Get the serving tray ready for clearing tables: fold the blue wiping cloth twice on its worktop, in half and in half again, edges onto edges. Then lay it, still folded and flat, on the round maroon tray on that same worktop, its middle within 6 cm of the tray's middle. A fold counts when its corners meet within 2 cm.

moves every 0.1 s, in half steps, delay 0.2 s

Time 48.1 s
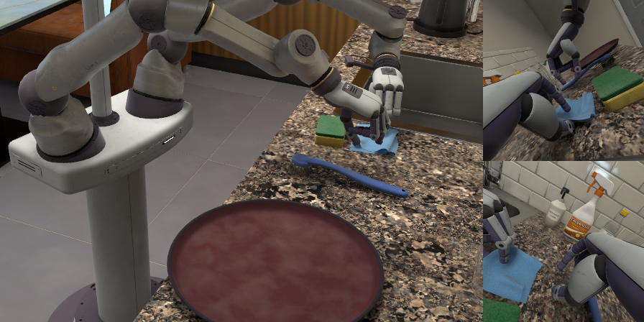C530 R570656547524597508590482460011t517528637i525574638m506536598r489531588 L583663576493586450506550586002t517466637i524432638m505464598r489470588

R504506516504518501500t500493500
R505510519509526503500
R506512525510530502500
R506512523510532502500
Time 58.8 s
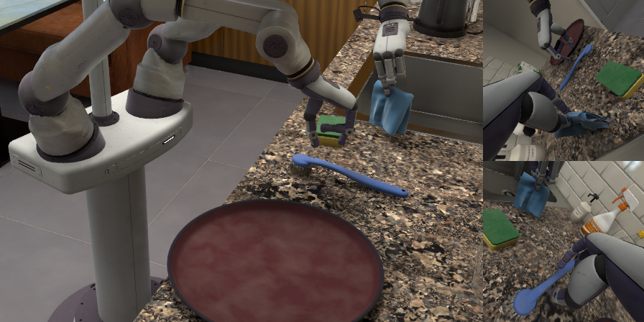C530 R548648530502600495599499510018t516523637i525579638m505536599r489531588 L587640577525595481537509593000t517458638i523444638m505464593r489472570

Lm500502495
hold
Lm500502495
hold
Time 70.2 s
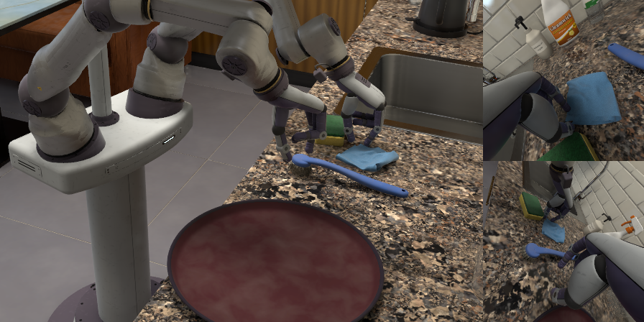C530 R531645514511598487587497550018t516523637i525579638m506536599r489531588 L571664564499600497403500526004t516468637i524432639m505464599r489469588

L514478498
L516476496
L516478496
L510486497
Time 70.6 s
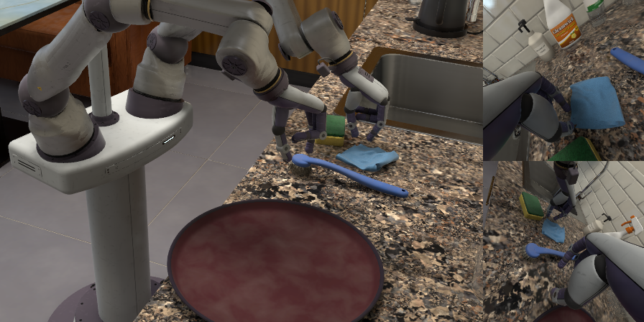C530 R531645514511598487587497550018t516523637i525579638m505536599r489531588 L573660563499600496403500526002t516466637i524432638m506463599r489469588

hold
hold
hold
L502500500500502500500t500505500i500494500
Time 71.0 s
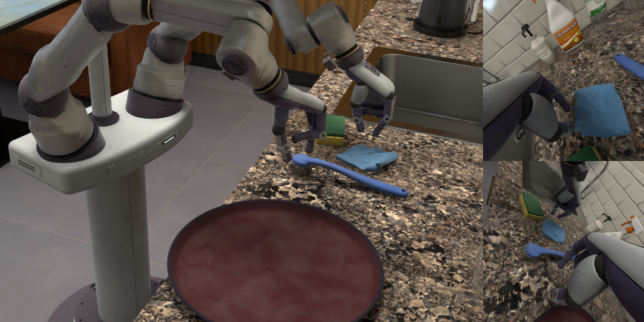C530 R531645514511598487587497550018t516523637i525579638m506536599r489531588 L575657563499600497403500526002t516466637i524432638m506463599r489469588

L504500497500506498500t500511500i501489500
L505502495498510498500t500516500i501484500
L505502495498510498500t501518500i502483500
L505500495498510498500t501518500i502482500
L505500495498512500500t501518500i502482500
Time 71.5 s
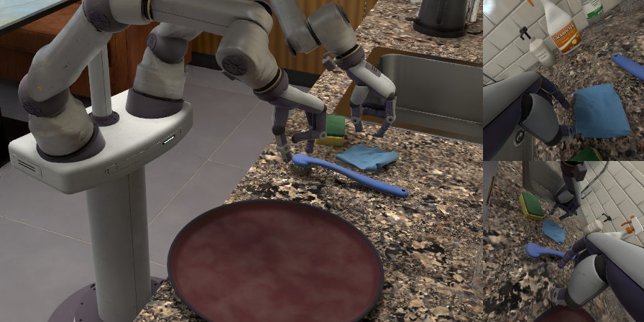C530 R531645514511598487587497550018t516523637i525579638m505536599r489531588 L575657562499600496405501530017t516476637i525422638m505463599r489469588

L506500497498512500500t500516500i502485500
L506500497498510498500
L505500495498512498500
L505500493498512498500
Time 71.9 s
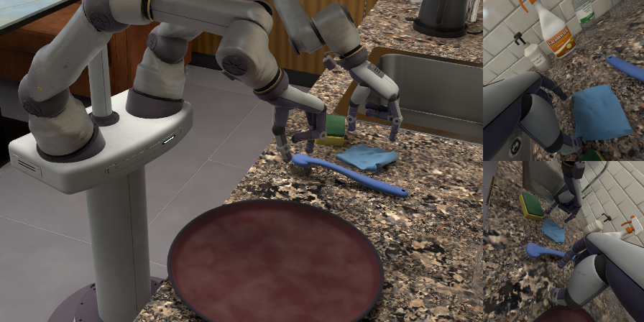C530 R531645514511598487587497550018t516523637i525579638m505536599r489531588 L577657561499600495407501538050t517498637i527400638m506463599r489469588

L505500495498510498500
L505500495496510499500
L505502495498512498500
L505502495498512498500
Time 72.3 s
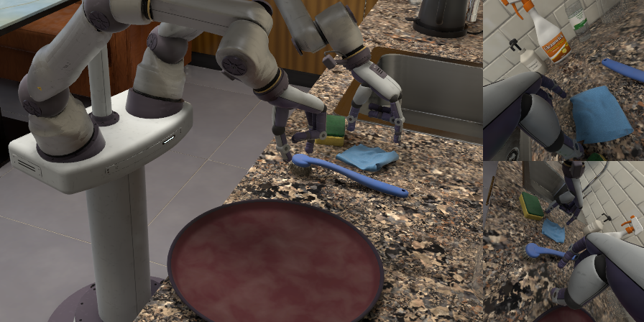C530 R531645514511598487587497550018t516523637i525579638m506536599r489531588 L578657560500600493411503546057t517503637i527396638m505463599r489469588

L505500495498510500500
L505500495498510500500
L505502495498512498500
L505502495498512498500
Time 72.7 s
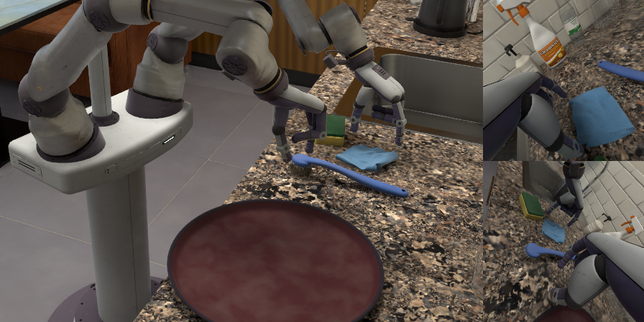C530 R531645514511598487587497550018t516523637i525579638m505536599r489531588 L579657559500600491415505553057t517503637i527396638m506463599r489469588

L505504495498510498500
L505506495498508498500
L504512497498506500500
L503516495
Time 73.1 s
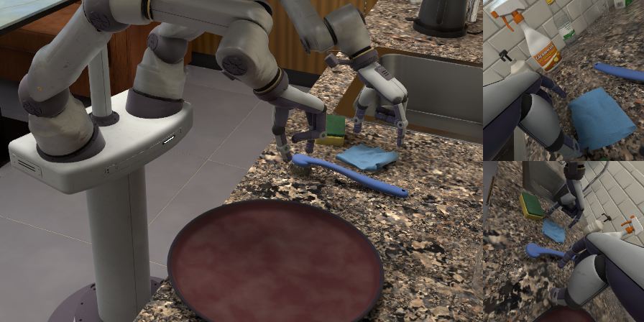C530 R531645514511598487587497550018t516523637i525579638m505536599r489531588 L580658557501599490420507560057t517503637i527396638m505463599r489469588

L503516495
L502514498
L500510500
hold
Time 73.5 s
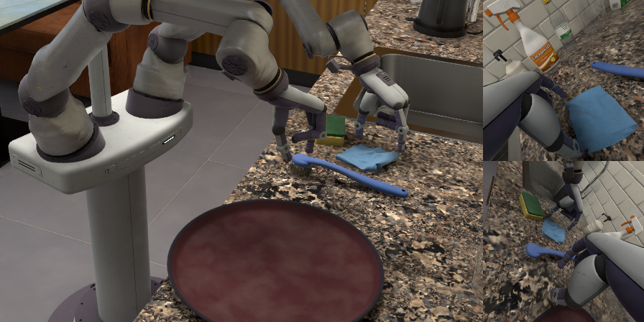C530 R531645514511598487587497550018t516523637i525579638m505536599r489531588 L581661557500599489422507562057t517503637i527396638m505463599r489469588

hold
hold
L502502500500504500500
L504504499500508498500
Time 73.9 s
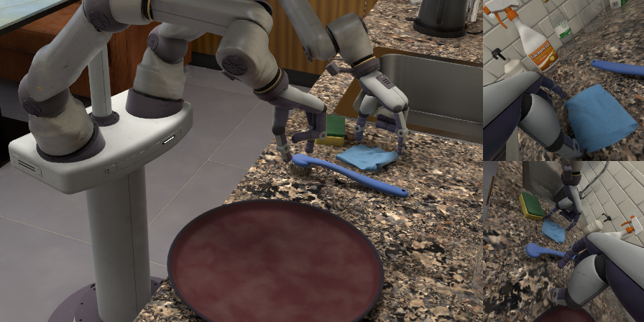C530 R531645514511598487587497550018t516523637i525579638m506536599r489531588 L581662557500599489422507562057t517503637i527396638m506463599r489469588

L504506499498510498500
L504508499498512498500
L504512499498508498500
L502514500
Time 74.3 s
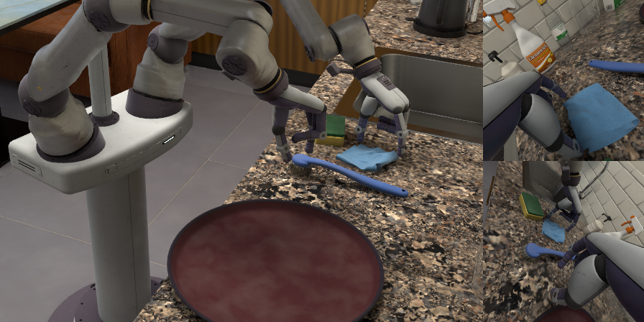C530 R531645514511598487587497550018t516523637i525579638m505536599r489531588 L582663556501599488426509566057t517503637i527396638m505463599r489469588

L500510500
hold
hold
hold
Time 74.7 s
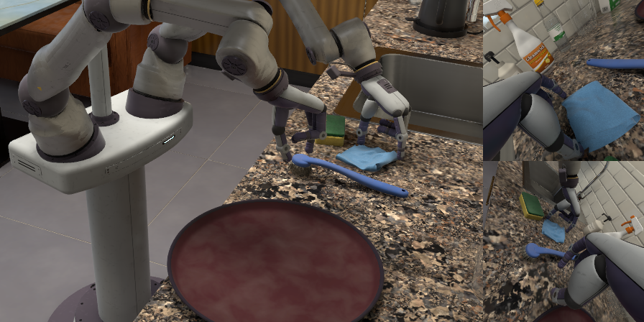C530 R531645514511598487587497550018t516523637i525579638m505536599r489531588 L582665556501599487427510568057t516503637i527396638m506463599r489469588

Li499504500
Li499508501
hold
Li499506500
hold
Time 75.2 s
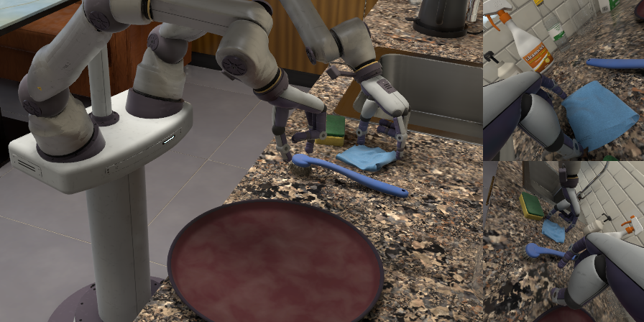C530 R531645514511598487587497550018t516523637i525579638m505536599r489531588 L582665556501599487427509568055t516502637i527399639m506463599r489469588

Li500502499
Li500503499
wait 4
R509500505502500498500t500506500i499494500 L504500499
R520502513505500493500t500511500i499489500 L508494497
